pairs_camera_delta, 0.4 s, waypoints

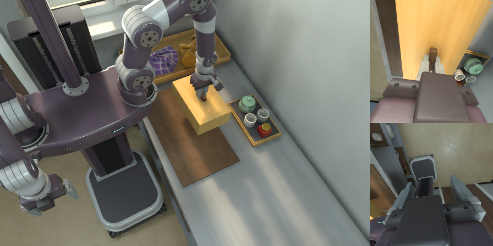R -368 227 784, -3 53 85, -88 38 -27, 94. L 70 -125 1175, -4 53 85, 89 -38 27, 16. Base. Camera 1107, 3 -53 -85

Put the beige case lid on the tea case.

R: position x=+0 y=+0 z=+0 rotation rx=+0.1 ry=+0.0 rz=+0.0 | L: position x=+145 y=-5 z=-26 rotation rx=-0.1 ry=+1.6 rz=+1.2 grip=-10 | base forward=+0 left=+0 turn_left=+0.0
